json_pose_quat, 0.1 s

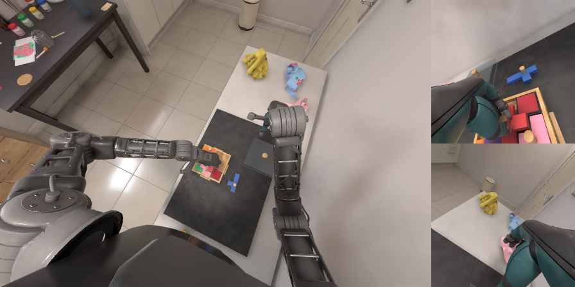R 527 -55 310, 0 0 -100, 100 0 0, 96, tips 15 -12 123, 21 106 124, 4 106 125, -13 107 122. L 317 91 60, 1 -5 -100, -34 94 -5, 6, tips 15 -37 125, 24 -58 125, 6 -59 125, -10 -42 57. Camera 207 21 824, 28 13 -95, 41 -91 0
{"right": {"position": [0.527, -0.055, 0.310], "rotation": [0.000, -0.707, -0.707, 0.000], "gripper": 0.096, "thumb": [0.015, -0.012, 0.123], "index": [0.021, 0.106, 0.124], "middle": [0.004, 0.106, 0.125], "ring": [-0.013, 0.107, 0.122]}, "left": {"position": [0.317, 0.091, 0.060], "rotation": [0.003, -0.172, 0.985, -0.027], "gripper": 0.006, "thumb": [0.015, -0.037, 0.125], "index": [0.024, -0.058, 0.125], "middle": [0.006, -0.059, 0.125], "ring": [-0.010, -0.042, 0.057]}}

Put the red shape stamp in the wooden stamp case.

{"right": {"position": [0.527, -0.055, 0.311]}, "left": {"position": [0.316, 0.091, 0.057], "gripper": 0.000, "thumb": [0.015, -0.044, 0.123], "index": [0.023, -0.055, 0.124], "middle": [0.006, -0.056, 0.124]}}
